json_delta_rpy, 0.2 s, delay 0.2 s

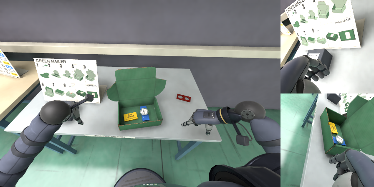R 296 -316 123, -1 -2 -100, 55 83 -2, 70, tips 15 -11 123, 15 104 124, 6 44 75, -10 41 66, -22 39 59. L 442 244 154, 1 -1 -100, -88 -48 0, 62, tips 15 -8 124, 21 -85 126, 4 -85 125, -13 -86 122, -28 -88 109. Base. Head -10 48. Camera 127 -13 626, 66 -12 -74, -17 -98 0

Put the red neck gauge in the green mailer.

{"right": {"position": {"x": 42.0, "y": -16.9, "z": -4.6}, "rotation": {"roll": 0.4, "pitch": 0.0, "yaw": 0.5}, "grip": 0.45, "thumb": {"thumb_x": 0.2, "thumb_y": 7.7, "thumb_z": -5.9}, "index": {"index_x": 0.1, "index_y": -7.6, "index_z": -9.3}}}
